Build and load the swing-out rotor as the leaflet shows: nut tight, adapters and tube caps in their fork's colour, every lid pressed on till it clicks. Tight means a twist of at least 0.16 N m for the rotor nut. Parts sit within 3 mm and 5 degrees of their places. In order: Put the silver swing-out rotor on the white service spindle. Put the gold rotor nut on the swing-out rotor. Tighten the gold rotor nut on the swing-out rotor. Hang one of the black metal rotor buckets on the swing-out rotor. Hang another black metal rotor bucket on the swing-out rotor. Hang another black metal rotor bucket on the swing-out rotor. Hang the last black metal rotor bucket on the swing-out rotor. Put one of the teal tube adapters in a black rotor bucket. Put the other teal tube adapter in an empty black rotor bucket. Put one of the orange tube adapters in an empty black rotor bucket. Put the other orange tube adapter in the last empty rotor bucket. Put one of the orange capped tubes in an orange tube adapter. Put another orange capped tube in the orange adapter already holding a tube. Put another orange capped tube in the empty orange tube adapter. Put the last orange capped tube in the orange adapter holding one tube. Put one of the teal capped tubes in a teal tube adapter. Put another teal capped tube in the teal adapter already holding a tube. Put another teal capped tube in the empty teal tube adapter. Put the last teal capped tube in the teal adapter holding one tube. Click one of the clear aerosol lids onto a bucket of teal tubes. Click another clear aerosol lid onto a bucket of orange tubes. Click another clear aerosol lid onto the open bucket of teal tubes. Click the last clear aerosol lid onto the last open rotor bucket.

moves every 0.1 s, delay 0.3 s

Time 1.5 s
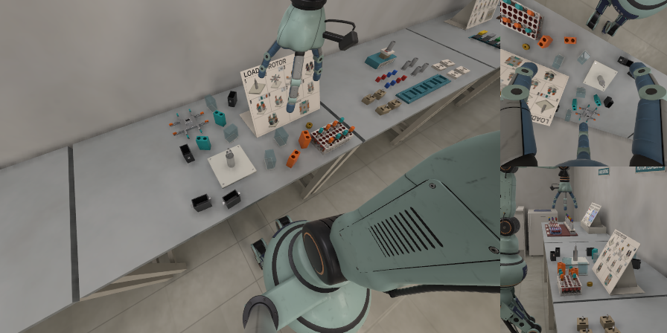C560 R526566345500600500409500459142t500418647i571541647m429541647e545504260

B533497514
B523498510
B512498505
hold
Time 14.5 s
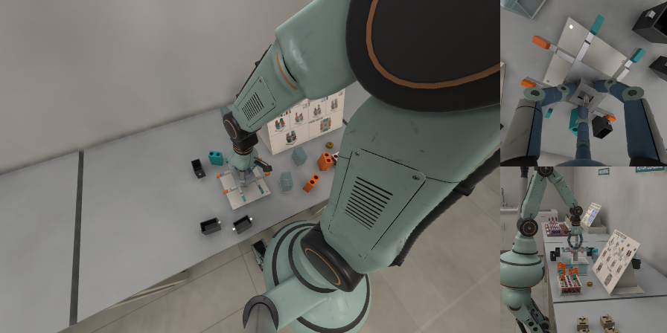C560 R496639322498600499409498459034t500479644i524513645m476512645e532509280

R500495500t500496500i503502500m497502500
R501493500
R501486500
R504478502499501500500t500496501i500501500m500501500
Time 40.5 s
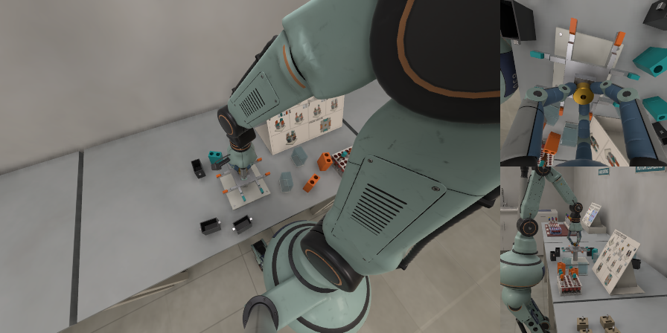C560 R495634322500600500509500600025t500479646i518509646m483511646e534507277

R500500500500554499500
R500500500500554499500
R500500500500553500500
R500500500500553500500
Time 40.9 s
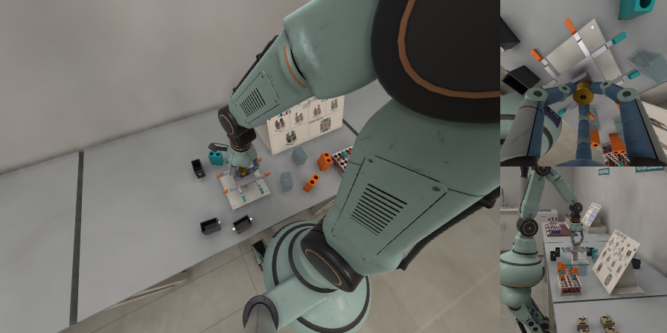C560 R495634322500600500578500563025t500479646i518510646m482511646e534507277

R500500500500554500500
R499500500500553499500
R499500500500550499500
R500500500500531500500
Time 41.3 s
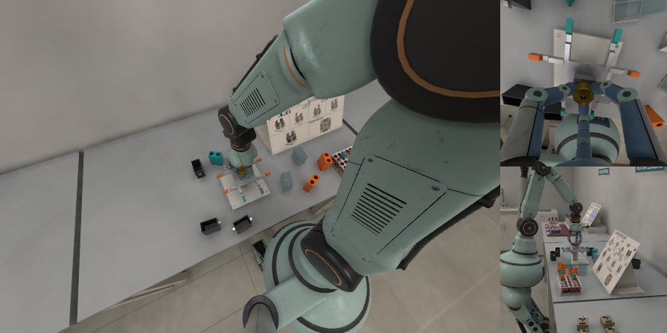C560 R495634322500600500599500487025t500479646i518510646m482511646e534507277

hold
hold
hold
R499500500500495500500t500508497i490495496m509493496
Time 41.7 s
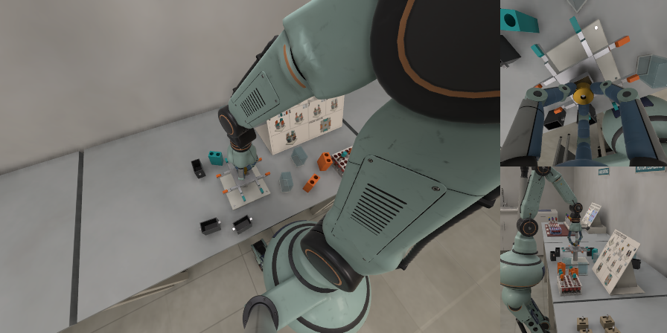C560 R495634322500600500582500443025t500479646i518510646m482510646e534507277

R499500500500487500500t500499500i499500500m501500500
R500500500500471500500t500498500i502501500m498501500
R500500500500455500500t500496500i504501500m497502500
R500500500500448500500t500497500
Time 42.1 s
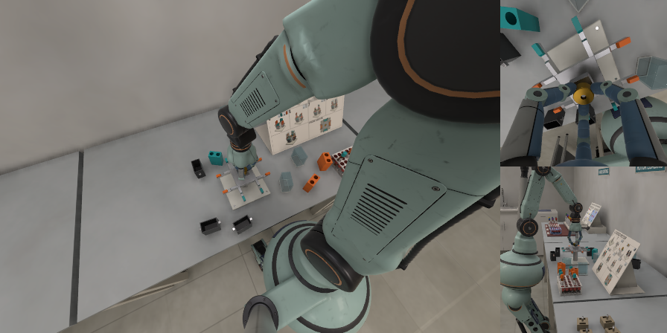C560 R495634322500600500587500450027t500478646i518511646m481511647e534507277

R500500500500447500500
R500500500500446501500t500499500i502501500m498501500
R500500500500446501500t500499500i502502500
R500500500500446500500t500498500m498501500
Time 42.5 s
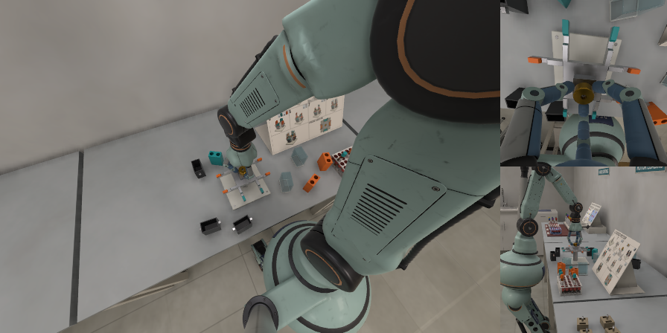C560 R495634322500600500598500522034t500475646i522512646m478513647e534507277

R500500500500447500500
R500500500500447500500
R500500500500446500500
R500500500499447500500
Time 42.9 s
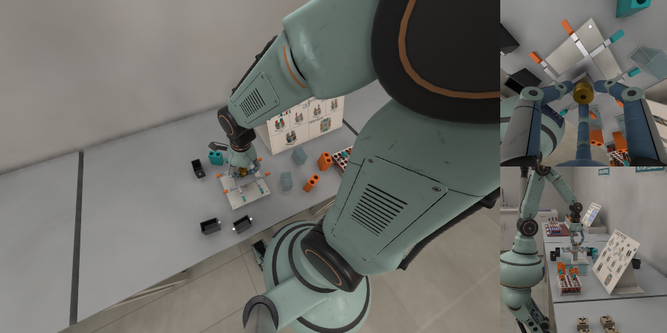C560 R495634322500600500551500586038t500473646i524514646m477514647e534507277

R500500500499446501500
R500500500500446501500
R500500500500446500500
R500500500500446500500
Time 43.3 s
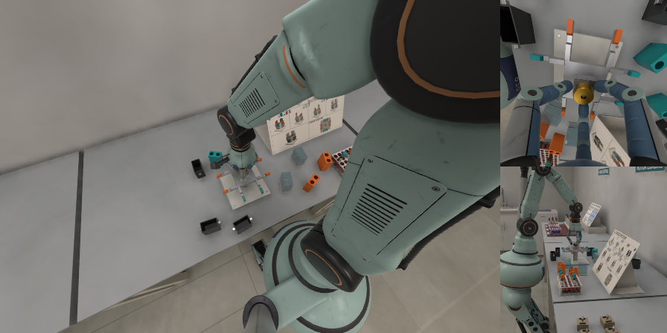C560 R495634322500600499473501596039t500472646i524514646m476514647e534507277

R500500500500446500500
R500500500500446500500
R500500500500447500500
R500500500500447501500
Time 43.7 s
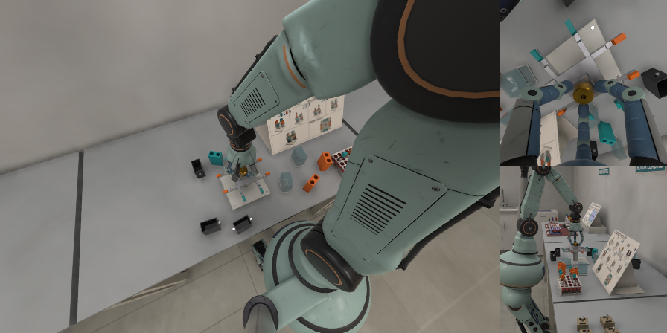C560 R495634322500600500416500554039t500472646i524514646m476514647e534507277

R500500500500447501500
R500500500500446500500
R500500500500446500500
R500500500500446500500
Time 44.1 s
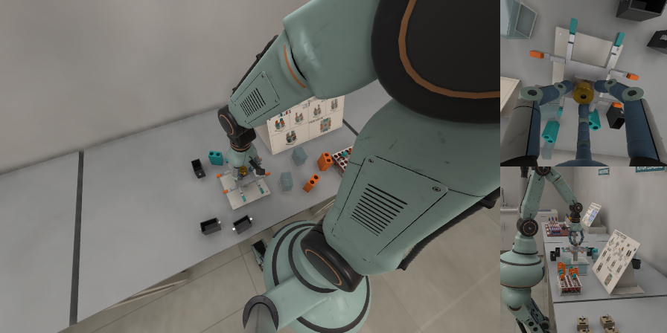C560 R495634322500600500406499467039t500472646i524514646m476514647e534507277

R500500500500446500500
R500500500500447500500
R500500500500446501500
R500500500500447501500
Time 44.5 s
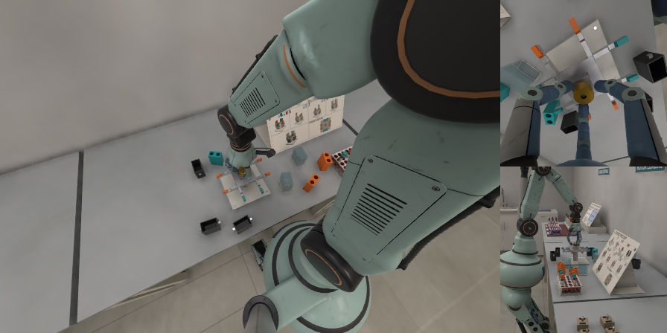C560 R495634322500600499459500409039t500472646i524514646m476514647e534507277

R500500500500451500500
R500500500500469500500
hold
hold
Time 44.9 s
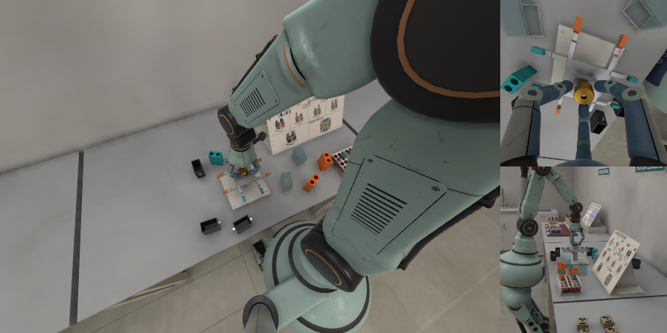C560 R495634322500600499537499407039t500472646i524514646m476514647e534508277

hold
R500500500500508500500t500509500i496498500m504497500
R500500500500518500500
R500500500500532500500t500504500m505497500
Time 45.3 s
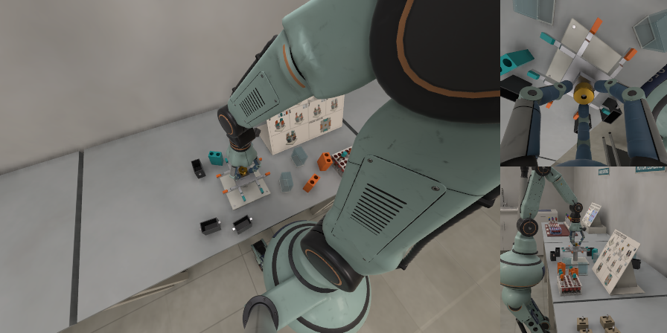C560 R495634322500600499546499411039t500472646i524514646m476514647e534507277

R500500500500546500500t500499500i496498500m505498500
R501500500500552499500t500504499i496498499m504498499
R500500500500554499500t500510496i489494495m511494494
R500501500500554500500t500516493i483490490m518488489
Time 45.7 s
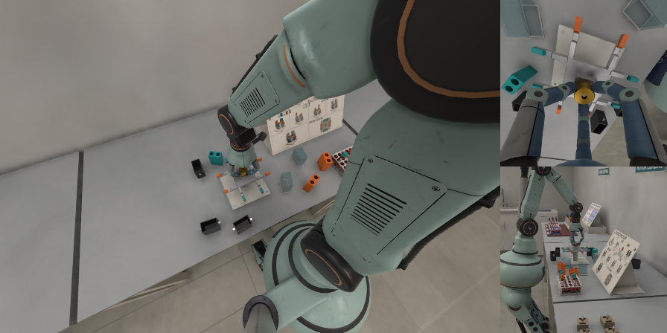C560 R495634322500600500501500400029t500478647i520512647m481511647e534507277

R500500500500552500500t500517492i481490489m519487488
R500500500500553499500m518487489
R500500500500553499500
R500499500500553500500m517488490
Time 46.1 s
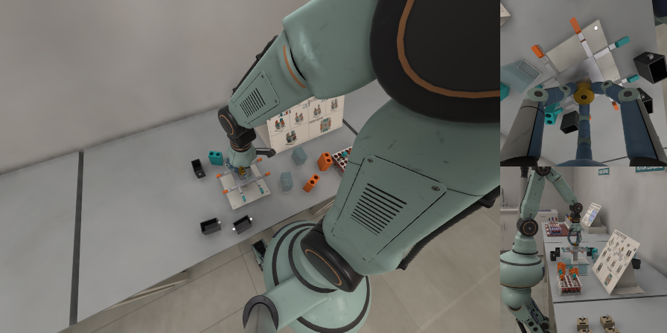C560 R495634322500600500435500424026t500480646i519510646m483512646e534507277

R500499500500553500500
R500500500500553500500
R499500500500553500500
R500499500500554500500
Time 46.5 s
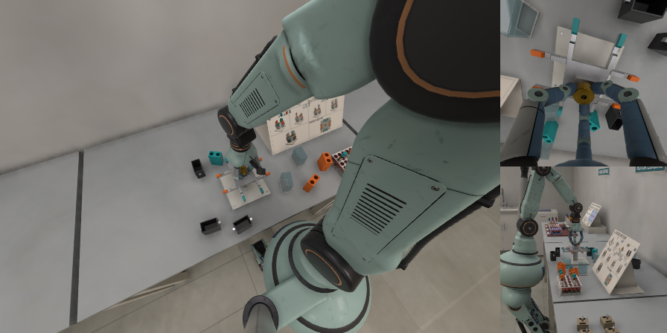C560 R495634322500600500400500504025t500480646i518511645m483511646e534507277

R500500500500553500500
R499500500500553500500
R500499501500553500500
R500500501500554500500
